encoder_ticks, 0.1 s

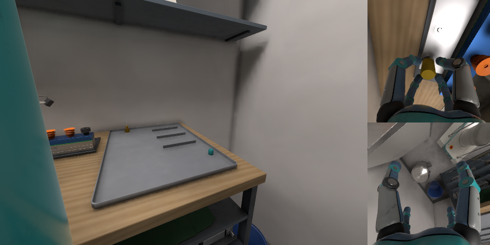R joints 85 54 -69 104 -83 92 158, 447 -180 1043, 0 0 -100, 0 100 0, 126, tips 0 -73 123, 72 0 123, 0 72 123, -72 0 123. L joints 59 129 -128 74 149 -51 59, 0 793 948, 1 0 -100, 71 -71 0, 42, tips 0 28 123, 28 0 123, 0 -28 123, -28 0 123. Torso joints 474. Base. Head 50 15. Camera 136 72 1116, 62 74 -26, 77 -64 0
3021,2657,1260,3226,1099,3097,3844,126,0,-73,123,72,0,123,0,72,123,-72,0,123,2715,3513,590,2886,3741,1466,2719,42,0,28,123,28,0,123,0,-28,123,-28,0,123,474,0,0,2048,2616,2219

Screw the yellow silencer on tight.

3021,2658,1260,3227,1100,3097,3844,126,0,-73,123,72,0,123,0,72,123,-72,0,123,2702,3512,596,2886,3752,1467,2778,22,0,18,123,18,0,123,0,-18,123,-17,0,123,474,0,0,2048,2616,2219
